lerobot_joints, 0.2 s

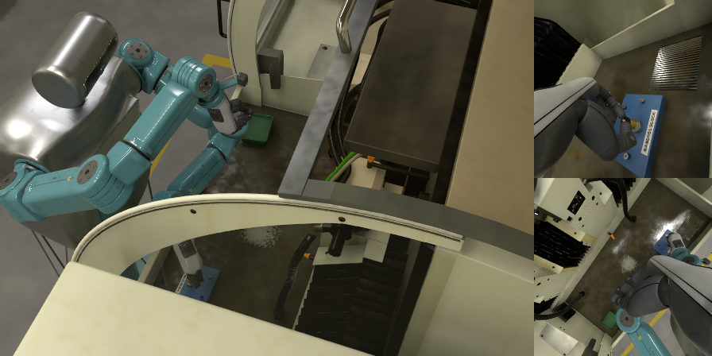R joints 132 4 -79 72 -66 87 -16, 456 120 471, 13 86 -50, 17 -52 -84, 0, tips 15 48 122, 23 49 125, 8 49 124. L joints 74 3 -92 102 33 -77 68, 404 -120 48, 0 1 -100, -83 56 0, 2, tips 18 -34 106, 18 -58 107, 7 -43 71. Torso joints 299. Base. Camera 964 -867 1666, -25 55 -79, 91 42 0
{"right_j1.pos": 131.6, "right_j2.pos": 4.1, "right_j3.pos": -79.3, "right_j4.pos": 71.6, "right_j5.pos": -66.4, "right_j6.pos": 86.7, "right_j7.pos": -15.6, "right_grip.pos": 0, "right_thumb_x.pos": 15.2, "right_thumb_y.pos": 47.7, "right_thumb_z.pos": 121.9, "right_index_x.pos": 22.6, "right_index_y.pos": 49.1, "right_index_z.pos": 124.9, "right_middle_x.pos": 7.5, "right_middle_y.pos": 49.2, "right_middle_z.pos": 124.4, "left_j1.pos": 74.4, "left_j2.pos": 3.1, "left_j3.pos": -92.0, "left_j4.pos": 102.4, "left_j5.pos": 32.6, "left_j6.pos": -77.3, "left_j7.pos": 68.1, "left_grip.pos": 2, "left_thumb_x.pos": 17.8, "left_thumb_y.pos": -33.8, "left_thumb_z.pos": 105.8, "left_index_x.pos": 18.4, "left_index_y.pos": -57.8, "left_index_z.pos": 107.4, "left_middle_x.pos": 6.7, "left_middle_y.pos": -43.2, "left_middle_z.pos": 71.3, "t1.pos": 299.1, "forward.pos": 0.0, "left.pos": 0.0, "turn_left.pos": 0.0}

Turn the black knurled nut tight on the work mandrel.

{"right_j1.pos": 131.5, "right_j2.pos": 4.2, "right_j3.pos": -79.3, "right_j4.pos": 71.7, "right_j5.pos": -66.4, "right_j6.pos": 86.6, "right_j7.pos": -15.6, "right_grip.pos": 0, "right_thumb_x.pos": 19.0, "right_thumb_y.pos": 74.1, "right_thumb_z.pos": 106.4, "right_index_x.pos": 18.6, "right_index_y.pos": 28.0, "right_index_z.pos": 112.9, "right_middle_x.pos": 5.4, "right_middle_y.pos": 39.3, "right_middle_z.pos": 118.6, "left_j1.pos": 79.5, "left_j2.pos": 7.9, "left_j3.pos": -94.6, "left_j4.pos": 99.8, "left_j5.pos": 48.3, "left_j6.pos": -56.2, "left_j7.pos": 39.8, "left_grip.pos": 0, "left_thumb_x.pos": 17.9, "left_thumb_y.pos": -40.6, "left_thumb_z.pos": 102.8, "left_index_x.pos": 19.4, "left_index_y.pos": -50.7, "left_index_z.pos": 104.4, "left_middle_x.pos": 6.6, "left_middle_y.pos": -43.2, "left_middle_z.pos": 69.1, "t1.pos": 299.6, "forward.pos": 0.0, "left.pos": 0.0, "turn_left.pos": 0.0}
